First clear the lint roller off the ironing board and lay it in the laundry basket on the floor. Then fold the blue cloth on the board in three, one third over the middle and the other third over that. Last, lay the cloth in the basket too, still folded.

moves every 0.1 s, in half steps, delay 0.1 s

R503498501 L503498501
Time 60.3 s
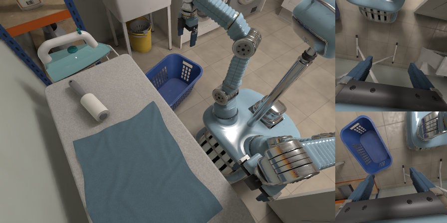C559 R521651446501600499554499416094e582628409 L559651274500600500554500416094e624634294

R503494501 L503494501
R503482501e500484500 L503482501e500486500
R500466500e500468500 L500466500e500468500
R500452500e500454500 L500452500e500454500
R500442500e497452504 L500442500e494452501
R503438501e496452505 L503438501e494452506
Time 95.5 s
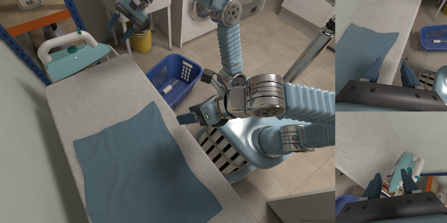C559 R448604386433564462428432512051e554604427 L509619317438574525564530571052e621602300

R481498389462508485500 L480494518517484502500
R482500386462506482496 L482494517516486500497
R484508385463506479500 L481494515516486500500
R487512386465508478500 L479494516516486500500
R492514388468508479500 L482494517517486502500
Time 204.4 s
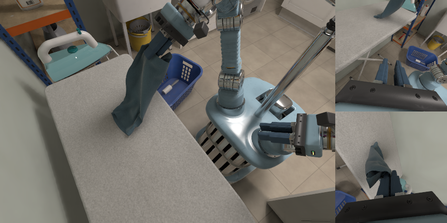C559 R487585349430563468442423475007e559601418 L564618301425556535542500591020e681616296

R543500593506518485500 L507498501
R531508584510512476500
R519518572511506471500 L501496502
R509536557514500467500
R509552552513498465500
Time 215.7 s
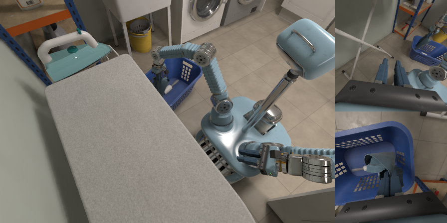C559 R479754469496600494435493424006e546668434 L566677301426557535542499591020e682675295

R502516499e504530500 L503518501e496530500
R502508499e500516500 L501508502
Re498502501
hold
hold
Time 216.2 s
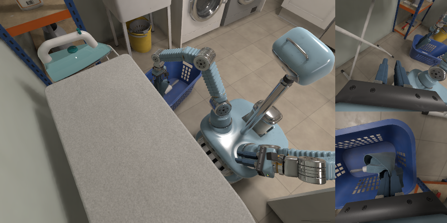C559 R479758469495600494435493424006e547672434 L566680302426557535542499591020e682679295

hold
L502498499
R503500501
R511514499497500499500
R521530500
R531550501495498498500
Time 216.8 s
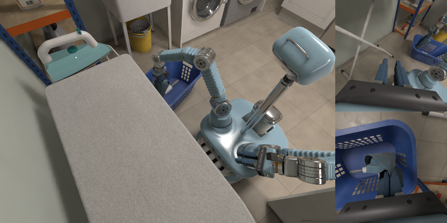C559 R481761468496600493435492424006e547672434 L566680301426557535542499591020e682679295

R536562503494498497500
R536570503494500497500
R533568506494500497500
R534570511494500497500
R533568518493500499500
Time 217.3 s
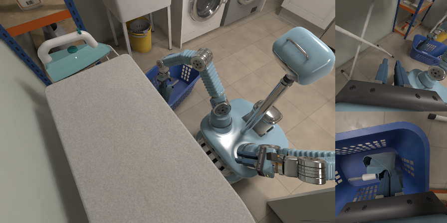C559 R489778470499599487436490424006e542675436 L566680301426557535542499591020e682679295

R534562524493500499500
R536554535493500499500
R534548545493500499500
R531546551493500499500
R529546552493502499500
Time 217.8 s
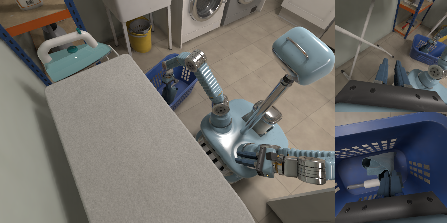C559 R497793479500598481436485425006e534683441 L566680301426557535542499591020e682679295

R530550550495502498500
R531552547495500498500
R530554545496500500500
R530552545494500501500
R532552544
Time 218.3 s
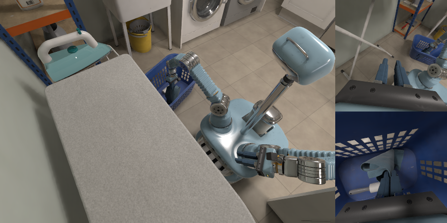C559 R505806490500597475435481426006e528694451 L566680301426557535542499591020e682679295

R530554545497502502500
R528556546495502503500
R527556544495502503500
R528556542497500502500
R528558537497500504500
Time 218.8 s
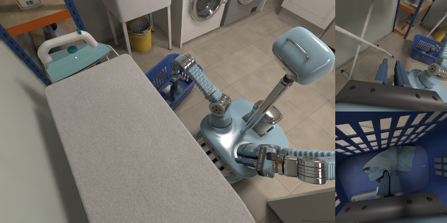C559 R512821501499596471435477428006e527708462 L566680302426557535542499591020e682679295

R527558535497502504500
R528558537497502504500
R528558537
R529560536497500504500
R527562535
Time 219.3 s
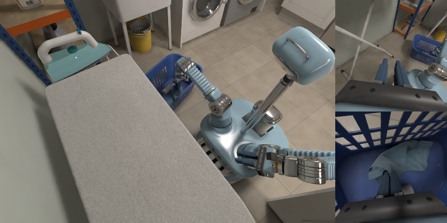C559 R519836510496595468435474429006e529723473 L566680302426557535542499591020e682679295

R528566537497502504500
R526560534
R522548527
R512532518501500502500
R505514509
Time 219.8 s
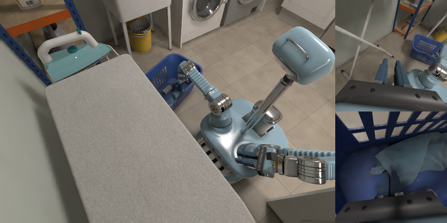C559 R524850517495594467435472430006e534739479 L566680302426557535542499591020e682679295

R502502503
hold
hold
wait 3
R498496501
hold
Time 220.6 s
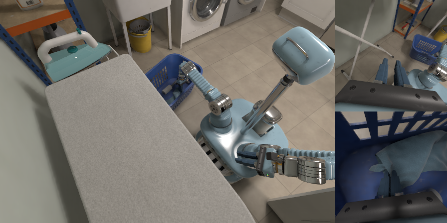C559 R525851518494594467435472430006e534739480 L566680302426557535542499591020e682679295

hold
R500498500
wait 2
R500498504
R501500511504500500500
R503502521506498499500
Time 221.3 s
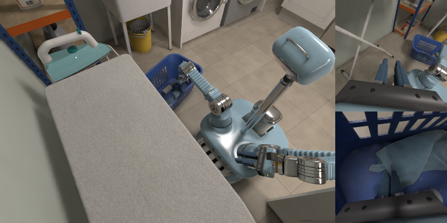C559 R525851519495595468435472429006e534740480 L566680302426557535542499591020e682679295

R503502526510498497500
R503504526510498497500
R502502520
R502500512504500500500
R501496506
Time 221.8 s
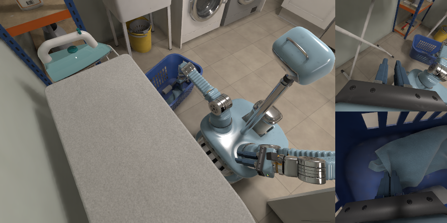C559 R525852524497596473435478427006e535742480 L566680302426557535542499591020e682679295

hold
hold
R501496502500500500508
R502496503500500500520
R505498504
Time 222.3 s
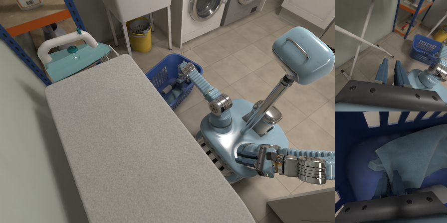C559 R525852525497596474435478427026e535742480 L566680302426557535542499591020e682679295

R505496504500500500503
R503488505
R500474504
R499454503
R497440502500500500504
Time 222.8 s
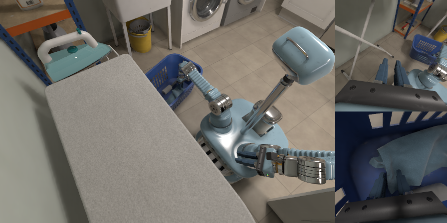C559 R526848525497596474435478427029e535739480 L566680302426557535542499591020e682679295

R495434498501500497500
R493434495501498490504e477458476
R488422491501498486500e470454467
R481410486501498481505
R471402477501498481500
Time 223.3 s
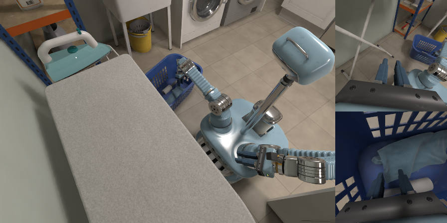C559 R523830524505597475434484426042e530726474 L566680302426557535542499591020e682679295

R465408469499496482505
R458410466498496485500
R456414463498498485506
R455414461499498487500
R458412457500498488504
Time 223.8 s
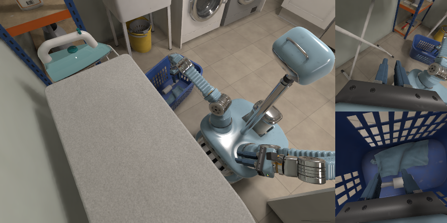C559 R513809516518595475434493425053e524714463 L566680302426557535542499591020e682679295

R459412456501498490500
R461414455501498490500
R468430463501498493500
R476448474500498496500
R488472486
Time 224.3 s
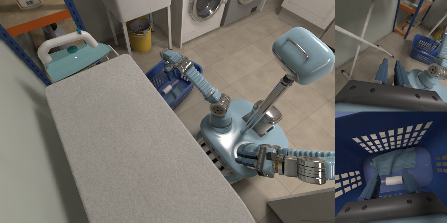C559 R504791507525594477435498424057e522704454 L566680301426557535542499591020e682679295

R496488493500500500506
R501496497500500500500
R502496499500500500497
R501496502
hold
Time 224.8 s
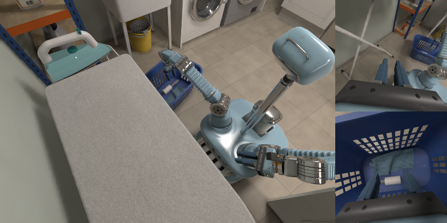C559 R504790506525594477435498424060e522703453 L566680301426557535542499591020e682679295

hold
hold
R499476494501500502503 L502498499500500500512
R497450486502500503510 L502498499500500500525
R493420474506500506500
R492406465507500508508 L502498499500500500522
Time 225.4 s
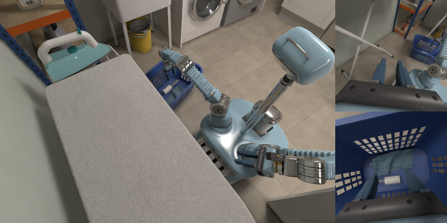C559 R503784504524594478435498424070e525697450 L566680301426557535542499591043e682679295

R494400457507500508500
R500400452507500508507 L503498501500500500512
R505404447508500509500
R508404441508500509506 L502498499498500501512
R511410434508500509500
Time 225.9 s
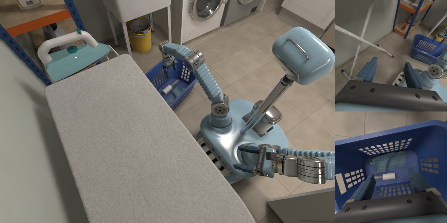C559 R502761493517597484436499424091e541677440 L566681302426558535542499591077e682679295

R516418431508500509500 L502496499500500500512
R517436440505500509500
R514456455503500505500
R507476475
hold
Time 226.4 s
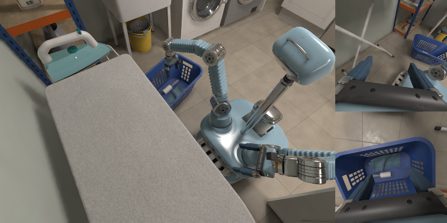C559 R505745479510599490436499423091e562668438 L566680301426558534542499591094e681678295

R502496499
hold
hold
hold
hold
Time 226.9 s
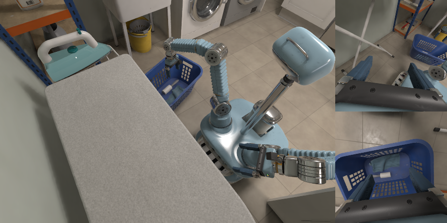C559 R506745479510599490436499423091e562668438 L566680301426558535542499591094e682678295

hold
hold
hold
hold
hold
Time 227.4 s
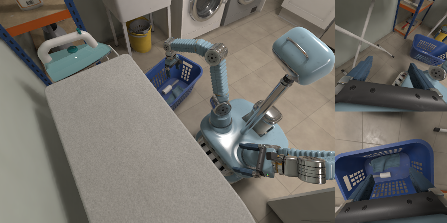C559 R506745479510599489436499423091e562668438 L566680301426558535542499591094e682678295

done
